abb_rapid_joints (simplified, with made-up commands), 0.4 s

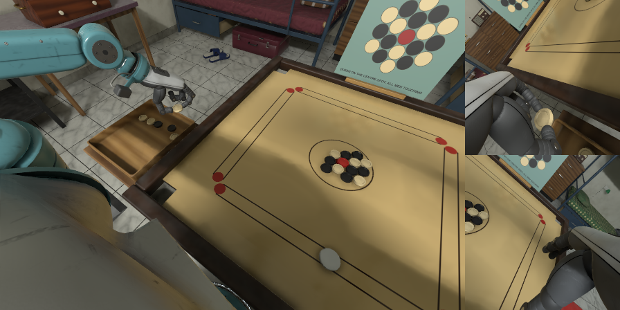R joints 86 50 -46 132 -122 106 -117, 526 -211 871, 0 0 -100, 100 0 0, 96, tips 15 -12 123, 21 106 124, 4 106 125. L joints 100 110 -89 123 92 -44 -6, 435 455 772, 0 0 -100, -96 30 0, 14, tips 17 -26 106, 17 -67 107, 7 -44 64. Torso joints 103. Camera 223 49 1141, 44 40 -81, 67 -74 0
T_ROB_R: MoveAbsJ [86.2,50.0,-46.2,132.2,-122.3,105.6,-117.0], v10, fine, tool0;
T_ROB_R: g_MoveTo 96.0;
T_ROB_R: Set_thumb [15.0,-11.9,123.1];
T_ROB_R: Set_index [21.2,105.6,124.3];
T_ROB_R: Set_middle [4.0,106.1,125.3];
T_ROB_L: MoveAbsJ [99.6,110.5,-88.9,123.1,92.0,-43.7,-6.2], v10, fine, tool0;
T_ROB_L: g_MoveTo 14.3;
T_ROB_L: Set_thumb [17.5,-25.9,106.5];
T_ROB_L: Set_index [17.3,-66.6,107.3];
T_ROB_L: Set_middle [6.7,-43.9,64.4];
Set_torso [102.9];

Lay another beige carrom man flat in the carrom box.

T_ROB_R: MoveAbsJ [86.1,50.0,-46.3,132.1,-122.4,105.5,-117.0], v10, fine, tool0;
T_ROB_L: MoveAbsJ [103.2,120.4,-93.9,113.6,104.4,-45.5,-25.4], v300, fine, tool0;
T_ROB_L: g_MoveTo 10.8;
T_ROB_L: Set_thumb [17.6,-27.9,105.3];
T_ROB_L: Set_index [17.4,-62.4,106.0];
T_ROB_L: Set_middle [6.6,-43.9,64.3];
